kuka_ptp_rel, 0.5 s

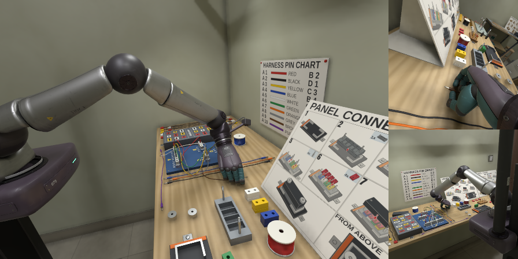R joints -1 74 25 57 -67 74 148, 693 9 -5, 22 -4 -97, -19 -98 0, 5, tips 18 32 106, 18 61 108, 6 44 74, -10 41 66, -21 39 59. Torso joints 662. Base. Camera 482 -495 405, 13 93 -35, 98 -18 -12

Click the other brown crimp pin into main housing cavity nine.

PTP_REL {A1 -0.01, A2 0.02, A3 0.00, A4 -0.05, A5 0.01, A6 0.01, A7 -0.03}
GRIP(0.0)
SET_thumb({thumb_x -0.1, thumb_y 5.3, thumb_z 0.0})
SET_index({index_x 0.9, index_y -7.6, index_z 0.3})
